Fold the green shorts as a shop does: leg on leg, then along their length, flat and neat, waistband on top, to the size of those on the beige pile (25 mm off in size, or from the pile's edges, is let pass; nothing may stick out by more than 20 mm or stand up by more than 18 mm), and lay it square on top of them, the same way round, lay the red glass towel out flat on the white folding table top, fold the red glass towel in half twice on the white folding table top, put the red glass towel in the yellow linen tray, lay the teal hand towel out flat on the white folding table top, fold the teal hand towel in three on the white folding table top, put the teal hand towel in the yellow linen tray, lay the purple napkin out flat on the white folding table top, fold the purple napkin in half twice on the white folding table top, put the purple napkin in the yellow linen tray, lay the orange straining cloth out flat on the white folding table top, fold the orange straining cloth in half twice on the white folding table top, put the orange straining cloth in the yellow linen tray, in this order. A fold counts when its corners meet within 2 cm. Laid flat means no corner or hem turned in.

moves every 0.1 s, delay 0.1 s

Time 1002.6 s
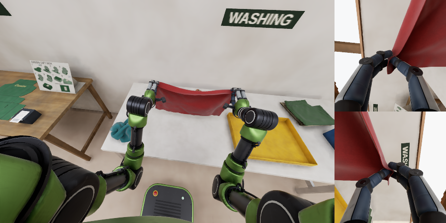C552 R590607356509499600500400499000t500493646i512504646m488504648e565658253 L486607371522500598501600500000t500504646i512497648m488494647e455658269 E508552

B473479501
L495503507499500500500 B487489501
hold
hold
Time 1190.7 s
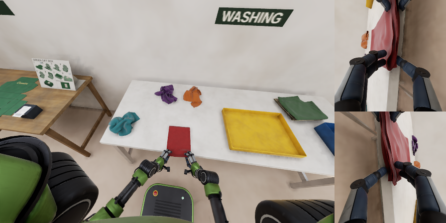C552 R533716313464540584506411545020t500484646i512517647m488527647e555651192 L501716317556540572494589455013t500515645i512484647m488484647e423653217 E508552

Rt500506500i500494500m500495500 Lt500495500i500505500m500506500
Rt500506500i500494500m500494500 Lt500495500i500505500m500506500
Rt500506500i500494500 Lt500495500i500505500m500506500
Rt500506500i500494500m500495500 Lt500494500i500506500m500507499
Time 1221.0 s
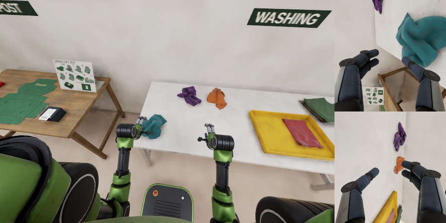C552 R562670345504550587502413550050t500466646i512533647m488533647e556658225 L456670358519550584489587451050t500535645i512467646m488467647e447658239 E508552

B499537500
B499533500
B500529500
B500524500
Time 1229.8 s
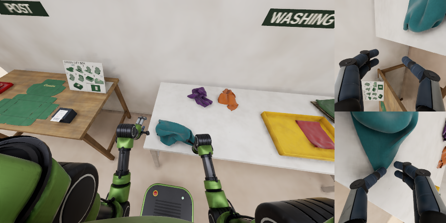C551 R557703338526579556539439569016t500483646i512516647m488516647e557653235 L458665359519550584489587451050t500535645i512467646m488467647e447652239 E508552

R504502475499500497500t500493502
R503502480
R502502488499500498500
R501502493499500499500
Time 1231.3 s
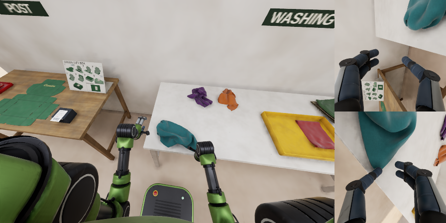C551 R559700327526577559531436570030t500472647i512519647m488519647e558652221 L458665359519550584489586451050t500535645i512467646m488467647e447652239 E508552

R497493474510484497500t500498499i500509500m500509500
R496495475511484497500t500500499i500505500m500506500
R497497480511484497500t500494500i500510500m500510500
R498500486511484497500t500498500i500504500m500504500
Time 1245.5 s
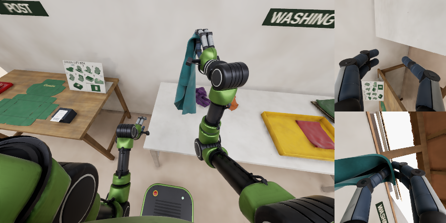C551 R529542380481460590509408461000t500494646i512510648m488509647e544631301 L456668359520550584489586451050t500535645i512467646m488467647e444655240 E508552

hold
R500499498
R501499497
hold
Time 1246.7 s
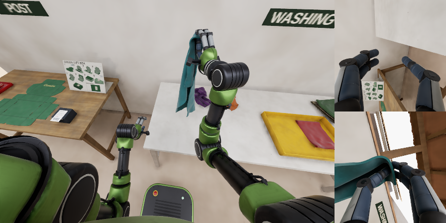C551 R529542380481460590509408461000t500494646i512510648m488509647e545631301 L456668359520550584489586451050t500535645i512467646m488467647e444655240 E508552

hold
hold
hold
hold
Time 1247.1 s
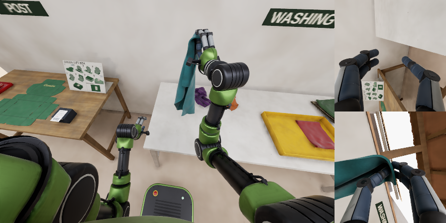C551 R529542380481460590509408461000t500494646i512510648m488509647e545631301 L456668359520550584489586451050t500535645i512467646m488467647e444655240 E508552

hold
hold
hold
hold
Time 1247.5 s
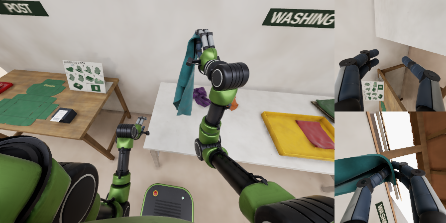C551 R529542380481460590509408461000t500494646i512510648m488509647e545631301 L456668359520550584489586451050t500535645i512467646m488467647e444655240 E508552

hold
hold
hold
hold
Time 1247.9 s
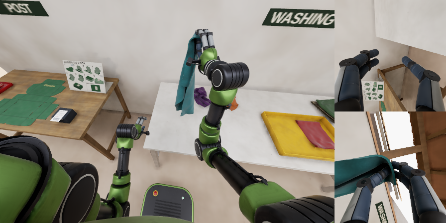C551 R529542380481460590509408461000t500494646i512510648m488509647e545631301 L456668359520550584489586451050t500535645i512467646m488467647e444655240 E508552

hold
hold
hold
hold
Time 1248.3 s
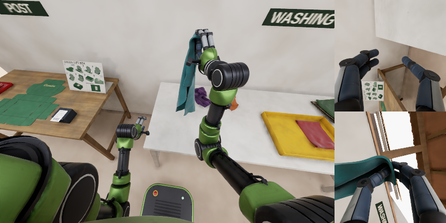C551 R529542380481460590509408461000t500494646i512510648m488509647e545631301 L456668359520550584489586451050t500535645i512467646m488467647e444655240 E508552

hold
hold
hold
hold
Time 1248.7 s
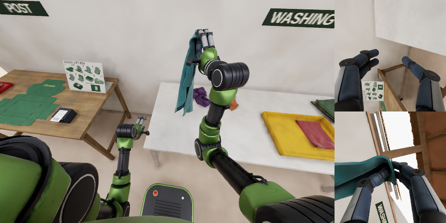C551 R529542380481460590509408461000t500494646i512510648m488509647e545631301 L456668359520550584489586451050t500535645i512467646m488467647e444655240 E508552

hold
hold
hold
hold
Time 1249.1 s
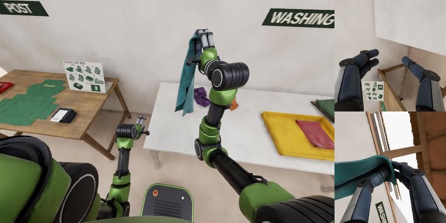C551 R529542380481460590509408461000t500494646i512510648m488509647e545631301 L456668359520550584489586451050t500535645i512467646m488467647e444655240 E508552

hold
hold
hold
hold
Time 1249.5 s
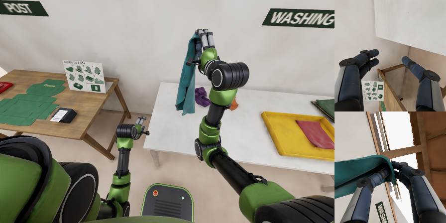C551 R529542380481460590509408461000t500494646i512510648m488509647e545631301 L456668359520550584489586451050t500535645i512467646m488467647e444655240 E508552

hold
hold
hold
hold
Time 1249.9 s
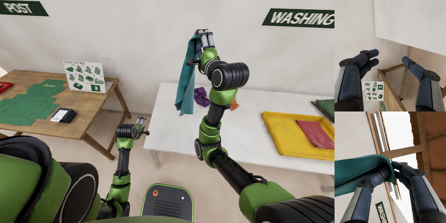C551 R529542380481460590509408461000t500494646i512510648m488509647e545631301 L456668359520550584489586451050t500535645i512467646m488467647e444655240 E508552

hold
hold
hold
hold
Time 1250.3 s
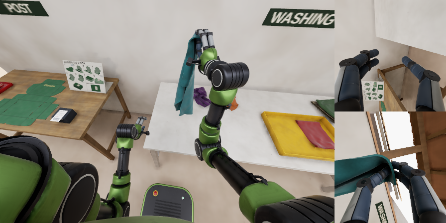C551 R529542380481460590509408461000t500494646i512510648m488509647e545631301 L456668359520550584489586451050t500535645i512467646m488467647e444655240 E508552

hold
hold
hold
hold
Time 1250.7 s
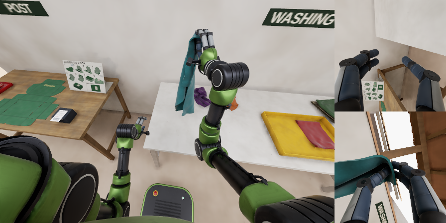C551 R529542380481460590509408461000t500494646i512510648m488509647e545631301 L456668359520550584489586451050t500535645i512467646m488467647e444655240 E508552

hold
hold
hold
hold
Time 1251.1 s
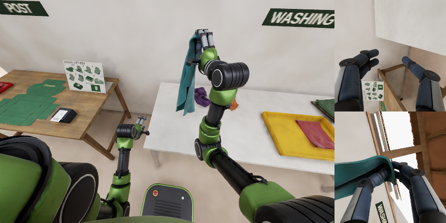C551 R529542380481460590509408461000t500494646i512510648m488509647e545631301 L456668359520550584489586451050t500535645i512467646m488467647e444655240 E508552

hold
hold
hold
hold
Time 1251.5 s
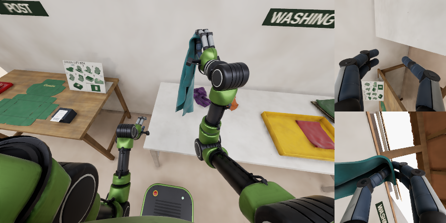C551 R529542380481460590509408461000t500494646i512510648m488509647e545631301 L456668359520550584489586451050t500535645i512467646m488467647e444655240 E508552

hold
hold
hold
hold
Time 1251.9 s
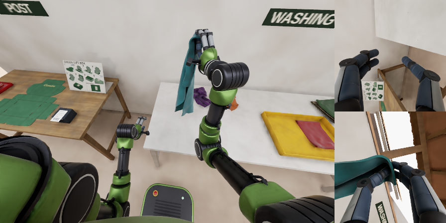C551 R529542380481460590509408461000t500494646i512510648m488509647e545631301 L456668359520550584489586451050t500535645i512467646m488467647e444655240 E508552

hold
hold
hold
hold
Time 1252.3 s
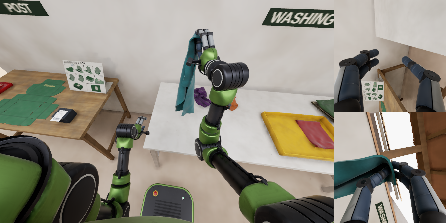C551 R529542380481460590509408461000t500494646i512510648m488509647e545631301 L456668359520550584489586451050t500535645i512467646m488467647e444655240 E508552

hold
hold
hold
hold
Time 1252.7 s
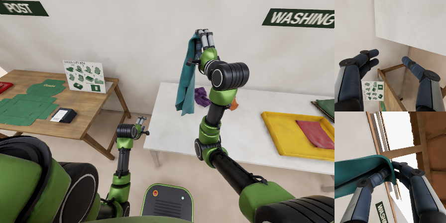C551 R529542380481460590509408461000t500494646i512510648m488509647e545631301 L456668359520550584489586451050t500535645i512467646m488467647e444655240 E508552

hold
hold
hold
hold
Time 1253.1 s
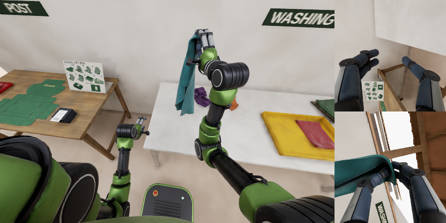C551 R529542380481460590509408461000t500494646i512510648m488509647e545631301 L456668359520550584489586451050t500535645i512467646m488467647e444655240 E508552

hold
hold
hold
hold
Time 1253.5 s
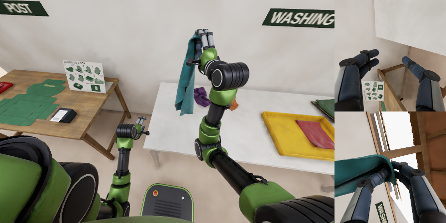C551 R529542380481460590509408461000t500494646i512510648m488509647e545631301 L456668359520550584489586451050t500535645i512467646m488467647e444655240 E508552

hold
hold
hold
hold
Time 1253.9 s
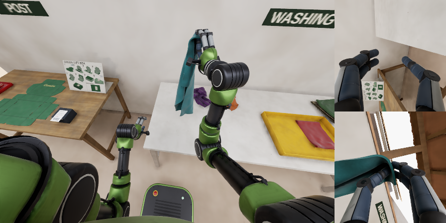C551 R529542380481460590509408461000t500494646i512510648m488509647e545631301 L456668359520550584489586451050t500535645i512467646m488467647e444655240 E508552

hold
hold
hold
hold
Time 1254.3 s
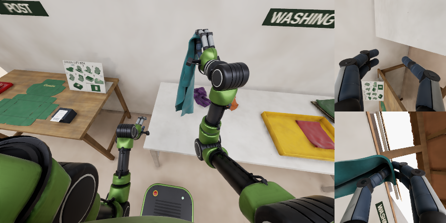C551 R529542380481460590509408461000t500494646i512510648m488509647e545631301 L456668359520550584489586451050t500535645i512467646m488467647e444655240 E508552

hold
hold
hold
hold
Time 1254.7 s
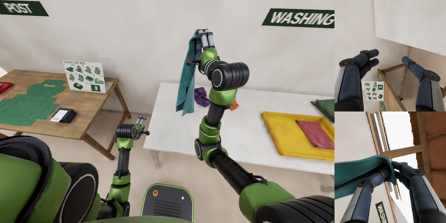C551 R529542380481460590509408461000t500494646i512510648m488509647e545631301 L456668359520550584489586451050t500535645i512467646m488467647e444655240 E508552

L503493500500501497500
L507485500499501493500
L511475502499502487500t500499500
L514467503498502483500
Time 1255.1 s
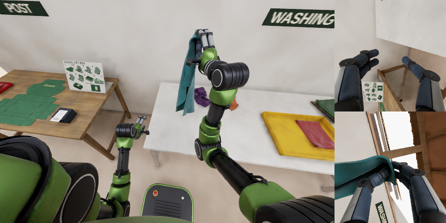C551 R529542380481460590509408461000t500494646i512510648m488509647e545631301 L457666359522550584491587451050t500535645i512467646m488467647e444656241 E508552

L516464503498503480500
L517463503498503480500
L517463503498504480500t500496500i500503500m500503500
L517464503498504479500t500499500i500501500m500501500
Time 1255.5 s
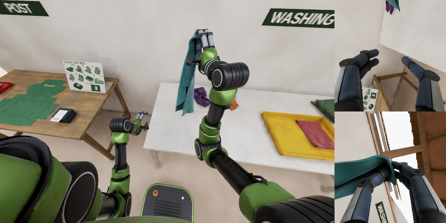C551 R529542380481460590509408461000t500494646i512510648m488509647e545631301 L463655361535546582509585449050t500534645i512467646m488467647e444656248 E508552

L517465503498503479500t500495499i500504499m500504499
L518466504498503479500t500501500i500501500m500501500
L518467503498503480500t500501500
L518467503498504480500t500501501
